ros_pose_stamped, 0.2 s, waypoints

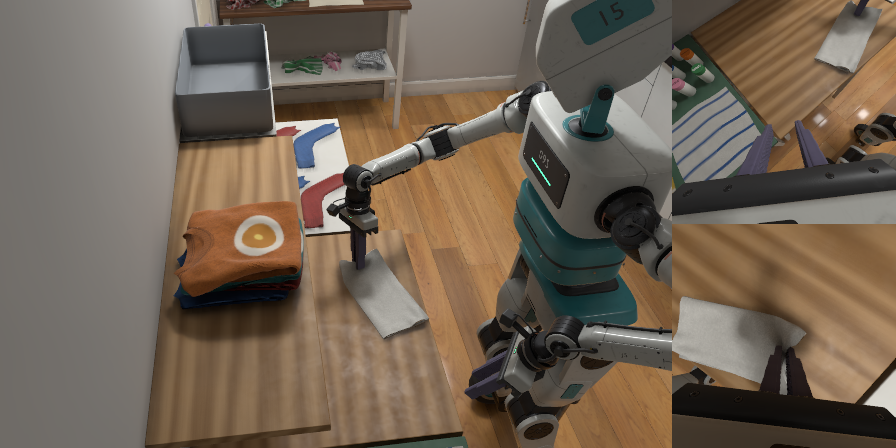R 505 -195 791, 1 22 -98, 37 -91 -20, 9. L 350 309 912, 41 -29 -87, -58 -82 0, 40. Base. Camera 751 1005 2006, -11 -74 -66, -99 15 0
right_pose: {position: {x: 0.5051, y: -0.1947, z: 0.7908}, orientation: {x: -0.976, y: -0.187, z: -0.024, w: 0.107}}
right_gripper: {position: 0.0092}
left_pose: {position: {x: 0.3503, y: 0.3093, z: 0.9120}, orientation: {x: 0.921, y: -0.291, z: 0.248, w: 0.079}}
left_gripper: {position: 0.0399}
base: {forward: 0.0000, left: 0.0000, turn_left: 0.000}

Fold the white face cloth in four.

right_pose: {position: {x: 0.5031, y: -0.1871, z: 0.7998}, orientation: {x: -0.978, y: -0.183, z: -0.026, w: 0.097}}
right_gripper: {position: 0.0058}
